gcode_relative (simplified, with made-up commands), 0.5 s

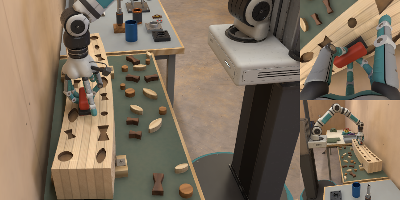R 642 145 182, 1 0 -100, 100 0 1, 29, tips 0 -23 146, 100 -33 140, 13 18 146, -12 19 146, -100 -33 140. Base. Camera 580 1144 826, -13 -82 -56, -99 15 0

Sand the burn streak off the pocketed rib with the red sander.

G91 G1 X0.0 Y-89.7 Z0.0 A0.0 B0.0 C0.0 S14.5
M100 (middle) 1.2 -1.0 0.0
